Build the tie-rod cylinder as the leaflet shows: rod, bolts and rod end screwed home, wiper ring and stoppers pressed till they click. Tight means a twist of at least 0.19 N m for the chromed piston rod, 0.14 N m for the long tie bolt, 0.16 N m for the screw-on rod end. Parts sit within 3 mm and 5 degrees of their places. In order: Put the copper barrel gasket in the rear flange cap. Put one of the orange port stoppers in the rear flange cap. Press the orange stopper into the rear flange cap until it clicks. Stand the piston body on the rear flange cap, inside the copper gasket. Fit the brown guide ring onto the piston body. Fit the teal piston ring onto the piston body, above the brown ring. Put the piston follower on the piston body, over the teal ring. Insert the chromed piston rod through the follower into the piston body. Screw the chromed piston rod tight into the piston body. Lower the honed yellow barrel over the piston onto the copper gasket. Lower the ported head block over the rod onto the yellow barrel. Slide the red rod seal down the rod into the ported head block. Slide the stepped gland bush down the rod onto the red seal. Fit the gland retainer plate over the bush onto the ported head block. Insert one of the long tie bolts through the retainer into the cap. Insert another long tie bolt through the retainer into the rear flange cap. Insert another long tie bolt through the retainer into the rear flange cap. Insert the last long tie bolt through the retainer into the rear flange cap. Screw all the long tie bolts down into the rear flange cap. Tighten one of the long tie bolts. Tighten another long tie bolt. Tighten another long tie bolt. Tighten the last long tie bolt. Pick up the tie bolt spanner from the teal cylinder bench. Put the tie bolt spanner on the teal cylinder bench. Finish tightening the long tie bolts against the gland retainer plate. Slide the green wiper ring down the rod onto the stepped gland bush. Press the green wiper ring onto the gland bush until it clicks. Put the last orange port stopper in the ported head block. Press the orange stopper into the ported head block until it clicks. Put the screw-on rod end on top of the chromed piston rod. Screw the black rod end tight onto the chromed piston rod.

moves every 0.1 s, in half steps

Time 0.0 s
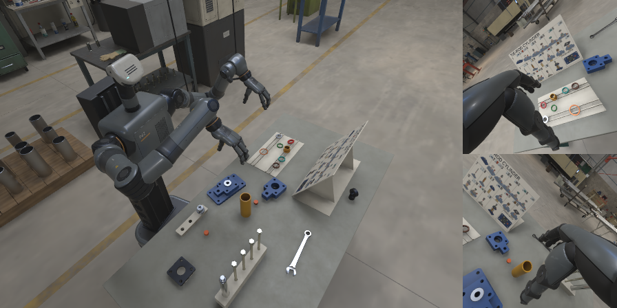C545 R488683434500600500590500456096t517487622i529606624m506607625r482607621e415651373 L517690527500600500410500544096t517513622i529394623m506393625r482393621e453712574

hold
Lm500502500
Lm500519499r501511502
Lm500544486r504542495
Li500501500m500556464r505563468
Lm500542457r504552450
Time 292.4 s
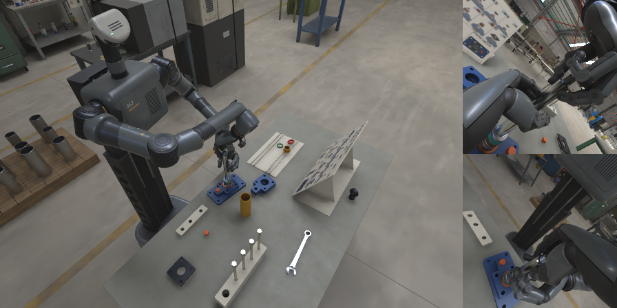C545 R478706452499600500404499527021t516526624i525562625m506564624r487540567e435643398 L476721450459503409409499541028t517475624i526431625m506431625r487460567e424692572

R498500500500550498500t501511498i500497499m500495499r500500497
R496500501500582498500i500495499
R496502499500596500500t502510497i500494498m500494498r500500497e457502427
R496502501500598500500t502512497r500500497
R496502503502598500500t502514496i499494498m500493497
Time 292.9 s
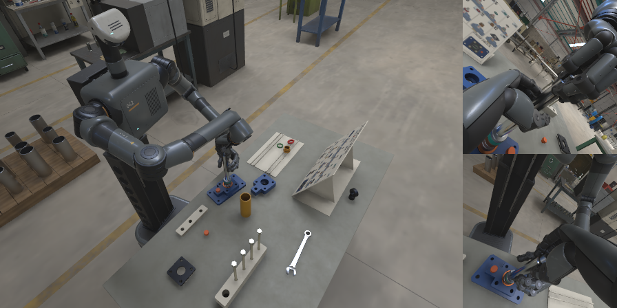C545 R478706452500600499444501583017t516528623i525562624m506563624r487540562e426642383 L476720449459503409409499541028t517475624i526431625m506431625r487460567e424692571

R496502503502598500500t502516495i499493498m500493497r500500497e439484428
R496502503500598500500t503517495m500492497
R498502502500596498500r500500497
R498502502500586498500r500501498
R496502503502578498500r500501498e466488474
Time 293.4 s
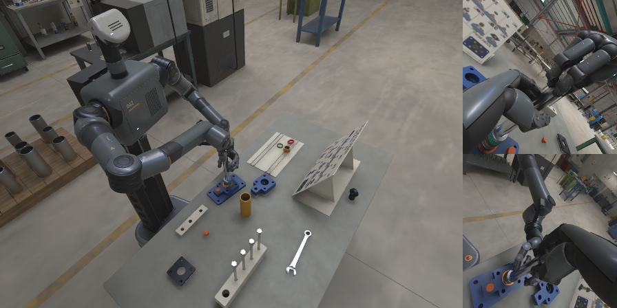C545 R478706453499600499529501596017t516529623i525562624m506563624r487540558e413635368 L476721450459503409409499541028t517475624i526431625m506431625r487460567e424692572

R499502504502576498500
R499500504502576500500
R499502504500580500500r500501499
R501502504500588498500
R503500504500596498500
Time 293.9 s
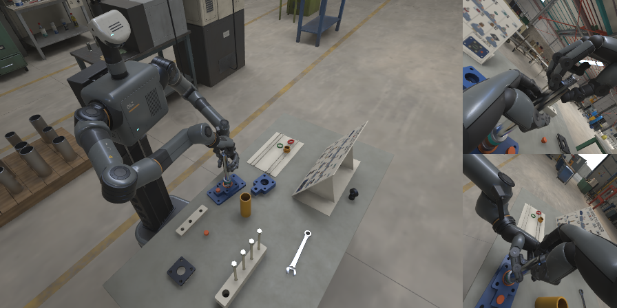C545 R478706453499600500587501550017t516529623i525562624m506563624r487542557e408645366 L476720450459503409409499541028t517475624i526431625m506431625r487460567e425693572

R503500504500598498500
R503500504498598498500
R503500504498598498500
R502500502498590498500
R500500502498554498500e529520543
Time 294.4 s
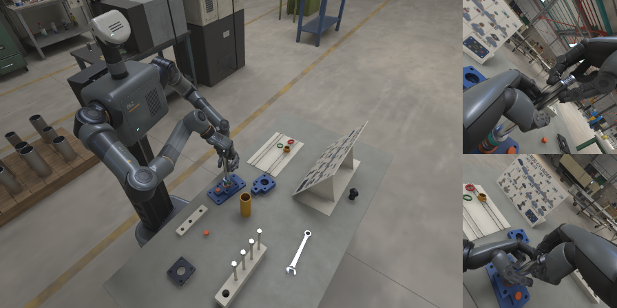C545 R479707453500600501593501463017t516529623i525562624m506563624r487542557e417661379 L477721450459503409409499541028t517475624i526431625m506431625r487460567e425693572

hold
R500500500498502500500
hold
Rt502512497i500495499m500494498r500501500
Rt501503499i500498499m500498499r500501500
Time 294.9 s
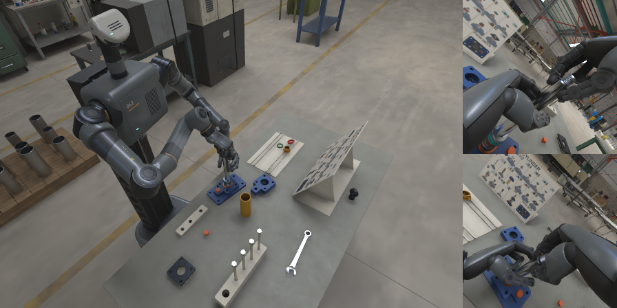C545 R479707453500600500590500456017t516529623i525562624m506563624r487542557e419660381 L476721449459503409409499541028t517475624i526431625m506431625r487460567e424692571

Rt500499500i500501500m500501500r500499500
Rt500499500i500501500m500501500r500499500
Rt500499500i500502500m500502500
Rt500498500i500503500m500502500
R500500500t500494500i501507500m500507500r500500502
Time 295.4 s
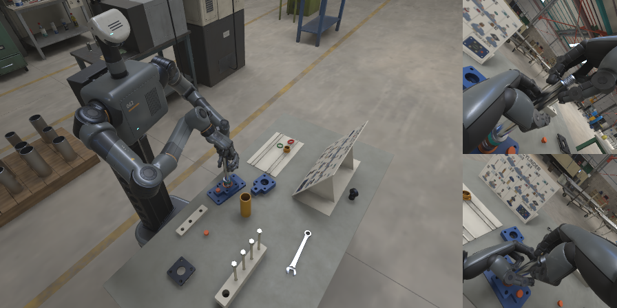C545 R479707454500600500590500456022t516527623i525564624m506566624r487542557e419660381 L476721450459503409409499541028t517475624i526431625m506431625r487460567e424692571

Rt500493500i501509500m500510500r500499505
Rt501494500m500509500r500498506
Rm500504500r500499506
Rr500500505
Rm500499500
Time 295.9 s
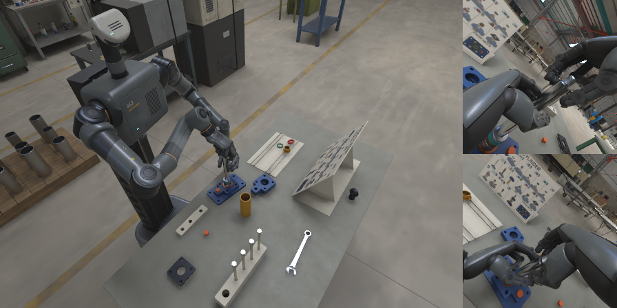C545 R479707454500600500590500456038t517520623i526573624m506575625r487540564e419660381 L476721450459503409409499541028t517475624i526431625m506431625r487460567e424692571

Rm500499500r500500502
R500498500500494500500
R500498500500480500500i500501500r500500501
R498500498500448500500
R496500499500420502500
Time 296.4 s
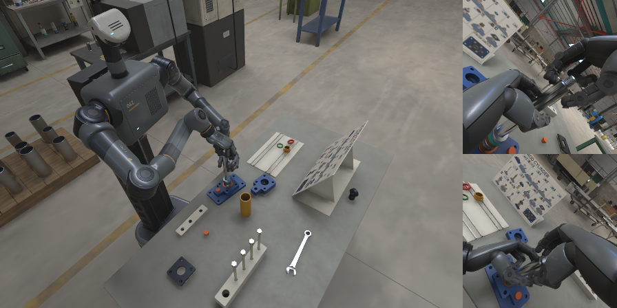C545 R479707454500600500597500474038t517519623i526574624m506574624r487540567e416658377 L477721450459503409409499541028t517475624i526431625m506431625r487460567e424692571

R496500499500406502500e454454440
R498500498502404500500
R498500498502404500500
R498498498502404502500
R499498496502412502500e502424487
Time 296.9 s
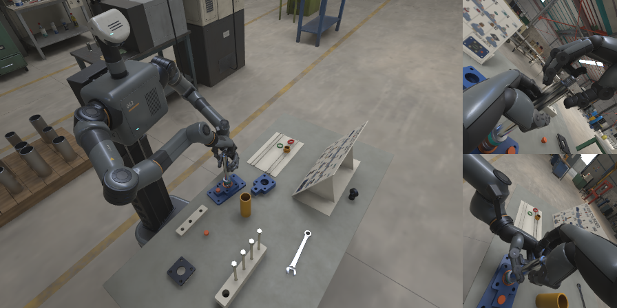C545 R478707453499600499581502559039t517519623i526574624m506574624r487540567e408644366 L476720450459503409409499541028t517475624i526431625m506431625r487460567e424692571

R501498496502420502500
R501500496502424502500
R502498498502426500500
R500498500502424500500e527522521
R498498500500416502500
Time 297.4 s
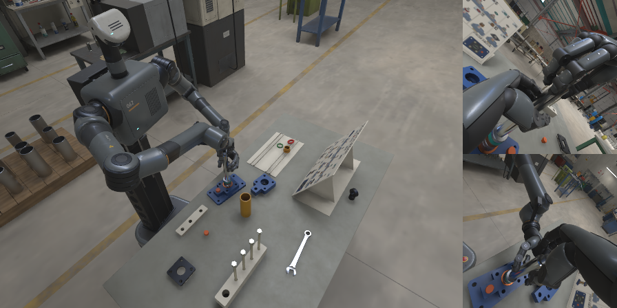C545 R478706452501600499521501598039t517519623i526574624m506574624r487540567e414635369 L476721450459503409409499541028t517475624i526431625m506431625r487460567e424692572

R498498500501406504500
R502498500500402502500
R502500500500402502500
R500498500500402502500e559506574
R500498502500402502500
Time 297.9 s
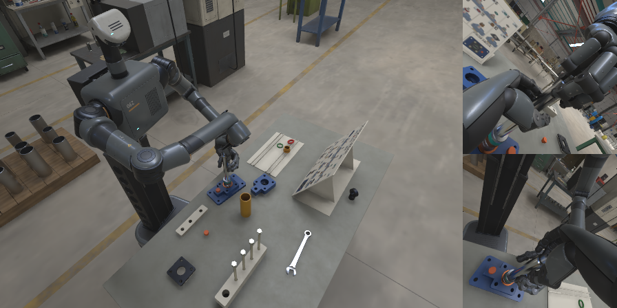C545 R478706452501600500437500578039t517519623i526574624m506574624r487540567e427642384 L477721450459503409409499541028t517475624i526431625m506431625r487460567e424692572

R500498500498404502500
R500498500498410502500
R500498500498444502500
R500500500498480500500
R500500500498496500500
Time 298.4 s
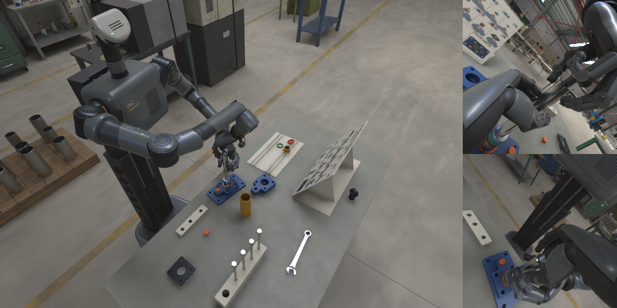C545 R478706452500600500404500528039t517519623i526574624m506574624r487540567e435643398 L477721450459503409409499541028t517475624i526431625m506431625r487460567e424692571

Re503492506
hold
hold
hold
hold
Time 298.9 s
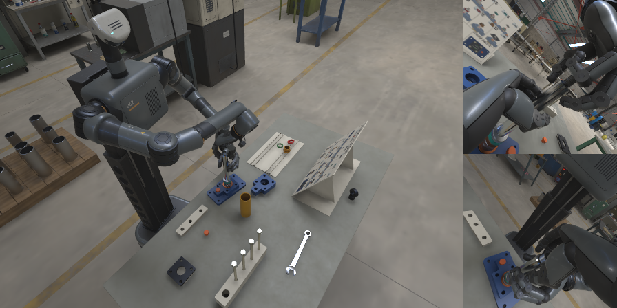C545 R479706452500600500404500528039t517519623i526574624m506574624r487540567e435642399 L477721450459503409409499541028t517475624i526431625m506431625r487460567e424692571

R498500498t500505500i500496500m500495500
hold
R500500500m500495500
Rt500503500i500497500m500495500
Rt500503500i500497500m500495500
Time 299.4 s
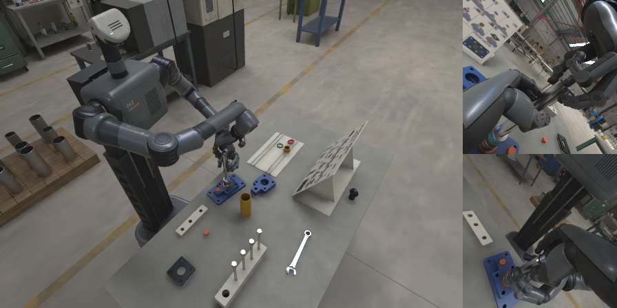C545 R478706452500600500404500528029t517524623i526570624m506568625r487540567e435642398 L476721450459503409409499541028t517475624i526431625m506431625r487460567e424692571

Rt500503500i500497500m500495500
Rt500504500i500497500m500495500
Ri500497500m500495500
Rt500504500i500497500m500500499
Rt500499500i500497500m500501499
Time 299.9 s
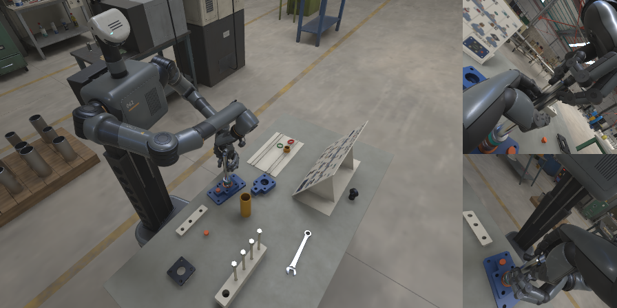C545 R478706452500600500404500527020t517528624i525565624m506564625r487540567e435642398 L476721450459503409409499541028t517475624i526431625m506431625r487460567e424692571

Ri500497501
Ri500496500
Rt500507498i500499499m500497499r500500499
Rt501513497i500497498m500495498r500500497
R500500500500522500500t501509498i500498499m500497499
R498502500500560500500t501509498i500496499m500496499r500500497
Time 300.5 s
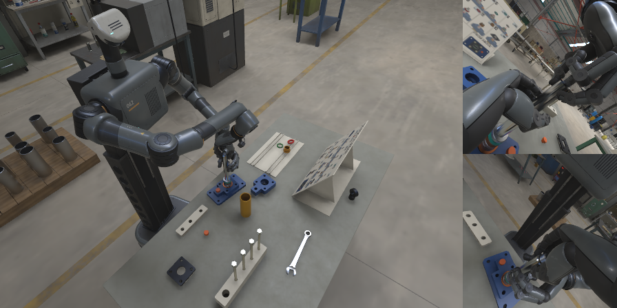C545 R478706452500600499404500529018t517529623i525564624m506564624r487541565e434642397 L477721450459503409409499541028t517475624i526431625m506431625r487460567e424692571

R496502499500588498500t501510498i500495499m500495499r500500497e462502428
R496502499500596498500t501512497i500494498m500494498r500500497
R496502501502598500500t502514496i499493498m500493497r500500497
R496502503502598500500t502516495m500493497r500500497e443490428
R496502503500600500500t503517495
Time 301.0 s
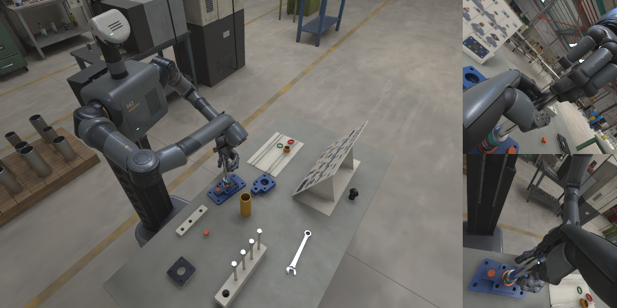C545 R478706452500600499466501594017t516530623i525563624m506563624r487541560e422642378 L477721450459503409409499541028t517475624i526431625m506431625r487460567e424692572

R496502503500598500500m500493497r500501497
R496502503502592498500i499493498e455464458
R499504504502584498500
R499504504502578498500r500501499e469498477
R497502505500574500500
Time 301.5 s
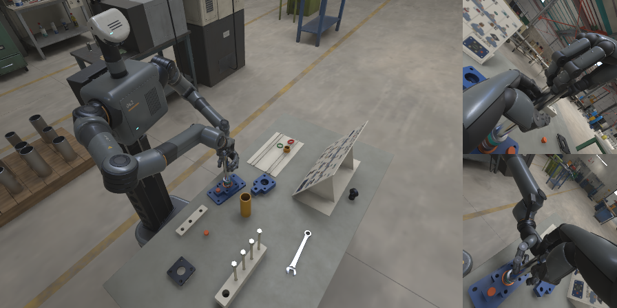C545 R478706453499600499547501588017t516530623i525563624m506563624r487542557e411635367 L476720450459503409409499541028t517475624i526431625m506431625r487460567e424692571

R499502504500576500500
R501502504500582498500
R501502504499590496500
R503502504500596498500
R503502504500600498500
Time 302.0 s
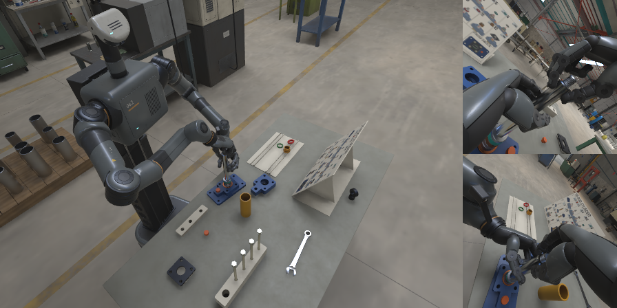C545 R478707453499600500596501528017t516530623i525563624m506563624r486542556e409650368 L476720450459503409409499541028t517475624i526431625m506431625r487460567e424692571

R505502503498598498500e547548554
R505502503498598498500
R502500502498580498500
R500500502498542498500
hold
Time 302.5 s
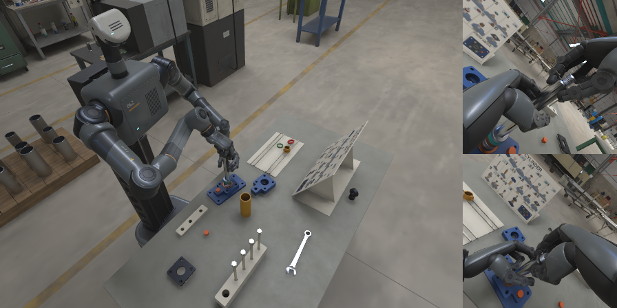C545 R479707454500600501591501458017t516530623i525563624m506563624r486542556e418661381 L477721450459503409409499541028t517475624i526431625m506431625r487460567e424692572

Rt503514496i499494498m500493498r500501500
Rt503511498i500495499m500495499
Rt503511497m500495498
Rt502511497
R502502502t502513496i499494498m500494497
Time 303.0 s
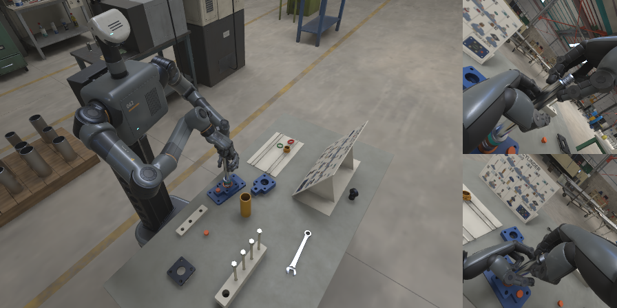C545 R479707454500600500590500456017t517530623i525564624m506563624r486543556e419661381 L476721450459503409409499541028t517475624i526431625m506431625r487460567e424692571

Rt502511497m500495498
Rm500494498
Rt502513496i499493498m500493498
R500502502t502515495m500492497
Rt502513496i499494498m500494497
Rt501505499i500498499m500498499
Rt500499500i500501500m500501500
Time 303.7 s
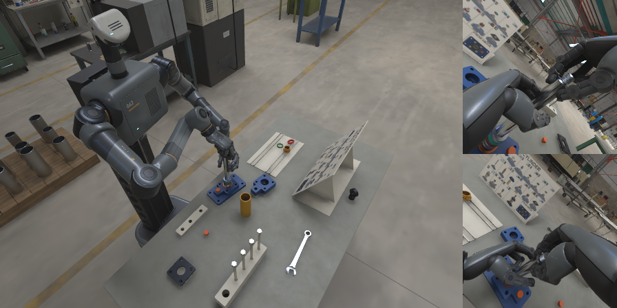C545 R479707454500600500590500456017t517530623i525564624m506564624r486543556e419661382 L476721450459503409409499541028t517475624i526431625m506431625r487460567e424692572

R500500500500494500500t500498500i500501500m500501500
R500500500500484500500t500498500i500502500m500502500
R500500500500456502500t500498500i500503500m500502500e479476463
R498500500500424502500t500495500i500505500m500505500r500499501
R495500497500408500500t500492500i501507500m500508500r500499505e454454440
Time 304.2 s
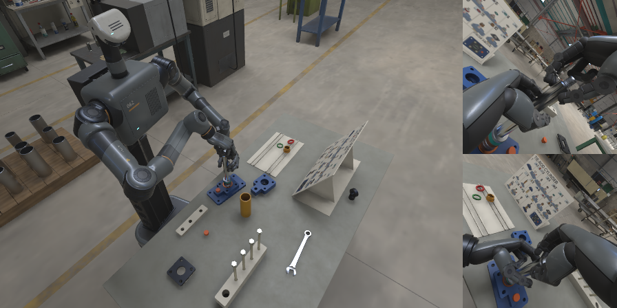C545 R479707454499600499599501488025t517526623i525568624m506567624r486543557e415657375 L477721450459503409409499541028t517475624i526431625m506431625r487460567e424692572

R495500497502404500500r500497506
R497498496502404502500m500504501r500498507
R498500498502404502500i500502501r500499505e484432472
R500500498502412500500r500500504
R501498496502418500500
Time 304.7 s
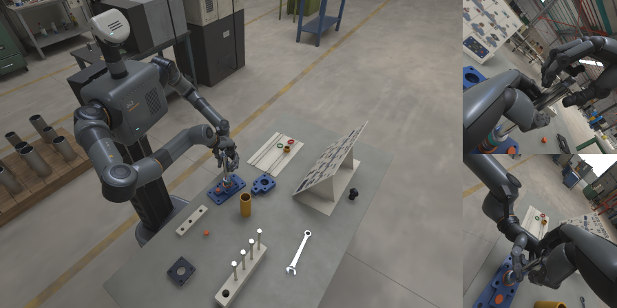C545 R478707454499600499577501563038t517520623i526574625m506574625r487540565e409641366 L476721450459503409409499541028t517475624i526431625m506431625r487460567e424692571

R501498496502422502500
R501498496502426502500e528474519
R502496500500426502500e524516518
R500498500500418502500
R500498500502408502500
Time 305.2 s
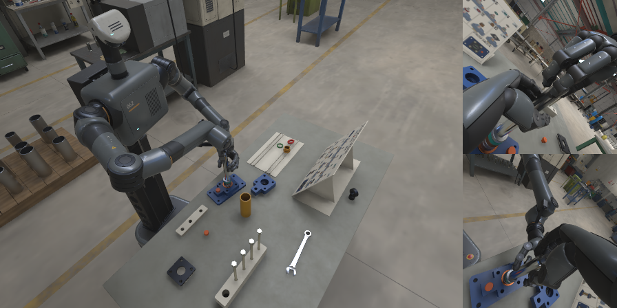C545 R478707453500600499517501599038t517519623i526574625m506574625r487540566e416637371 L476721450459503409409499541028t517475624i526431625m506431625r487460567e424692572

R500498500502404502500
R500498500500404502500
R500498500498402502500e559508574
R500498500498402502500
R502498500498404502500
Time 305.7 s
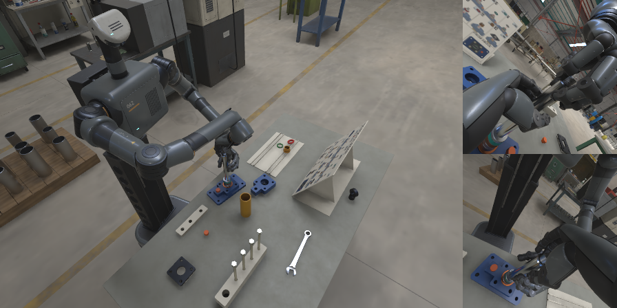C545 R478707452500600500427500568038t517519623i526574625m506574625r487540566e430643388 L477721450459503409409499541028t517475624i526431625m506431625r487460567e424692572

R502498500498406502500e542494577
R500498500498436502500
R500498500498474500500
hold
hold
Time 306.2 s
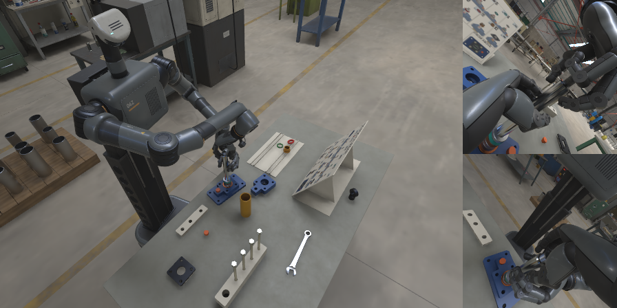C545 R479707452500600500404500527038t517519623i526574625m506574625r487540566e435642399 L477721450459503409409499541028t517475624i526431625m506431625r487460567e424692571

hold
hold
Rt500504501i499494500m500495500
hold
Rt500504501i499493500m500494500
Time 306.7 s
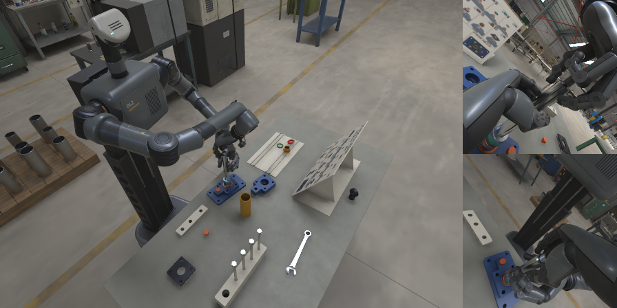C545 R479707452500600499404500528032t517522624i526570625m506570625r487540566e435642399 L477721450459503409409499541028t517475624i526431625m506431625r487460567e424692571

Rt500505500i499493500m500494500
Rt500506500i499493500m500494500
Rt500506500i499493500m500494500
Rt500505499i500498499m500494499
Rt500502499i500497499m500499499
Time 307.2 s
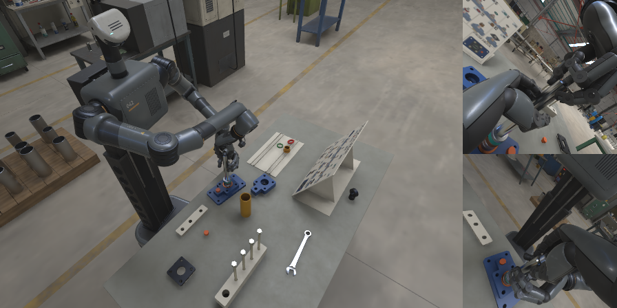C545 R478707452500600499404500528019t517527624i525563625m506563625r487540566e435642399 L476720450459503409409499541028t517475624i526431625m506431625r487460567e424692571

Rt500508497i500494498m500497498r500500499
Rt501514496i499491497m500495497r500500497
Rt501515497i499491498m500494498
Rt501514497r500500497
Rr500500497
Ri499491497
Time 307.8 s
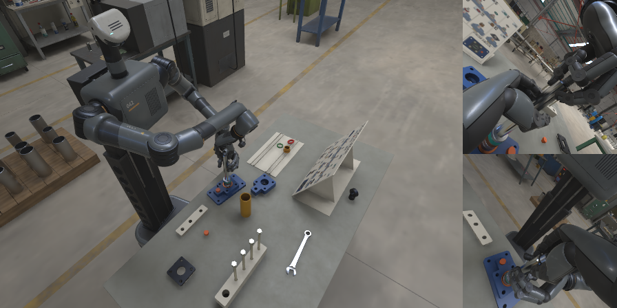C545 R478707452500600499404500528017t517529624i525562625m506563625r487541562e435642399 L476720450459503409409499541028t517475624i526431625m506431625r487460567e424692571

R500500500500514500500r500500497
R498500500500552500500
R498502500500584500500t502513496r500500497e465500434
R498502498502596498500t503515496i499491497m500493497
R496502501502598498500t503517495i499490497m500492497r500501498
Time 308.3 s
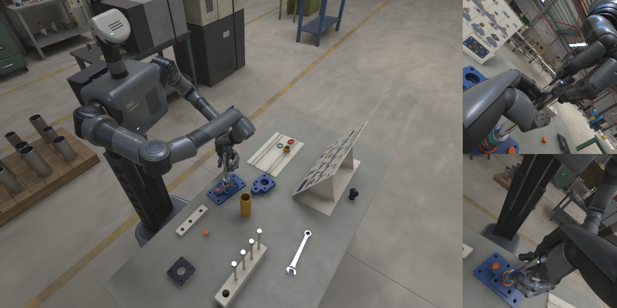C545 R478707452500600499425500566017t516529624i525562625m506563625r487541559e429642387 L477721450459503409409499541028t517475624i526431625m506431625r487460567e424692572

R496502503500598500500t503519494i499489496m500491496e443492426
R498502502500598500500m500492497r500501499
R499502504502598500500t503519494r500501499e446468441
R498502502502596498500i499490497r500501499
R500502502500586498500
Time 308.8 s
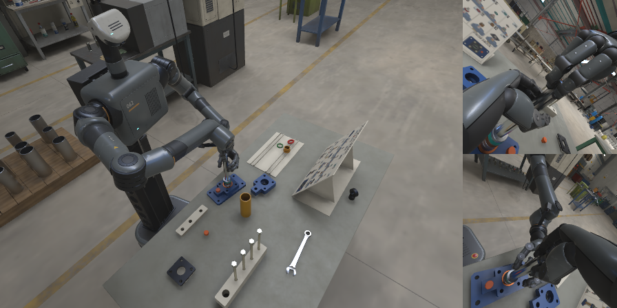C545 R478707453500600499516501599016t516529624i525561625m506562624r487542557e415636370 L476721450459503409409499541028t517475624i526431625m506431625r487460567e424692571

R498502502502578500500e467496476
R499502504502576500500
R499502504500578498500
R499502506500580498500
R501502504500588498500
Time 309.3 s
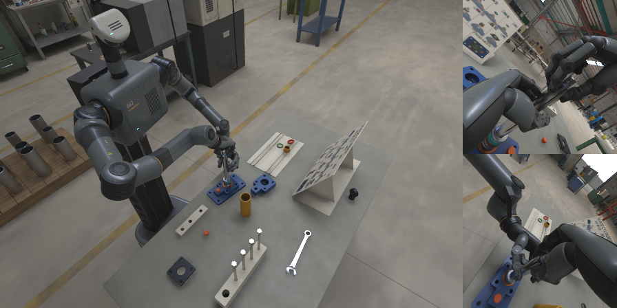C545 R478707453499600499578501562016t516529624i525561625m506562624r486543556e409642366 L476721450459503409409499541028t517475624i526431625m506431625r487460567e424692571

R503502504500594498500
R503502504500598498500
R505502503498600498500e542554551
R504502501498600498500
R502500502498586498500t505519494
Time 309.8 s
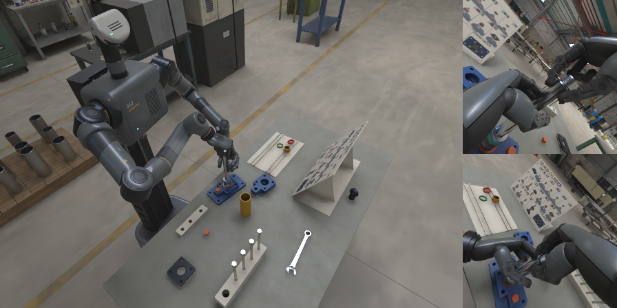C545 R479707454499600501597501477016t515529623i525561625m506562624r486543556e416658376 L476721450459503409409499541028t517475624i526431625m506431625r487460567e424692572

R500500502498548498500
R500500502498516500500
Rt505517495i499491497
Rt505519495i499490497
Rt505519494
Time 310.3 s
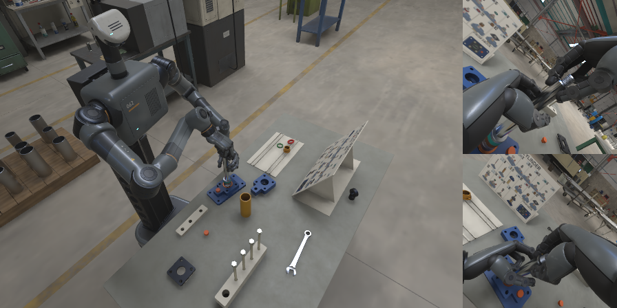C545 R479707454500600500590500456016t517529624i525561625m506562624r486543556e419661382 L476721450459503409409499541028t517475624i526431625m506431625r487460567e424692572

Rt504517495
Rt502508498i500496499m500496499
Rt500499500i500500499m500501500
Rt500499500i500501500
Rt500499500i500502500m500502500
R500500500t500498500i500502500m500502500
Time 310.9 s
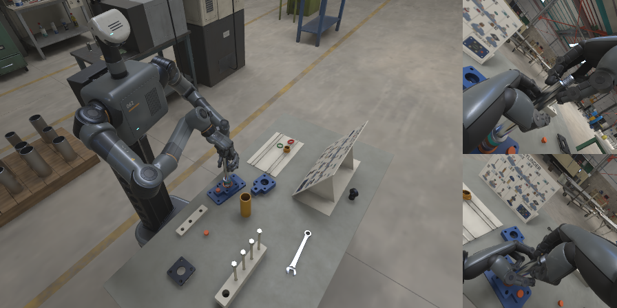C545 R479707454499600500590500456020t516527624i525563625m506564625r486543556e419661382 L476721450459503409409499541028t517475624i526431625m506431625r487460567e424692572

Rt500496500i500504500m500504500
Rt500491500i501511500m500510500r500499504
Rt500494500m500511499r500498506
Rm500506500r500498508
Rm500501500
